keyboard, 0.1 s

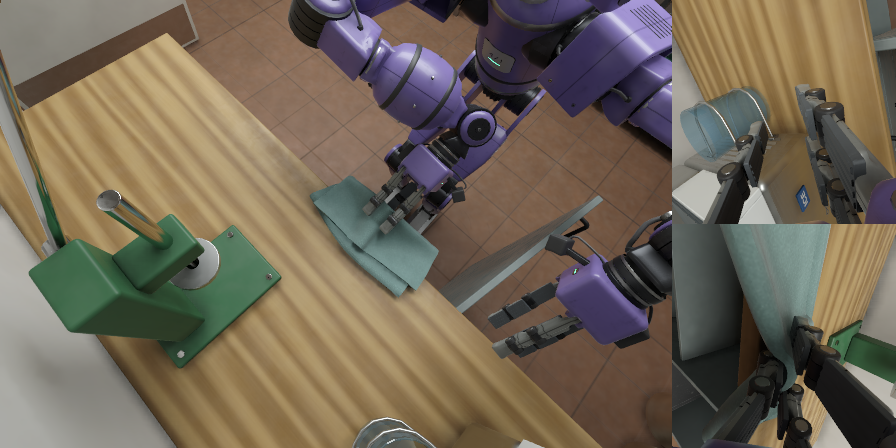R 139 660 273, -60 62 -51, -47 -79 -39, 2. L 302 525 20, -47 81 -35, 66 58 48, 36. Camera 1605, 6 93 36, 100 -7 0

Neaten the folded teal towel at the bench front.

R> d5 r2 w5 l1 x2
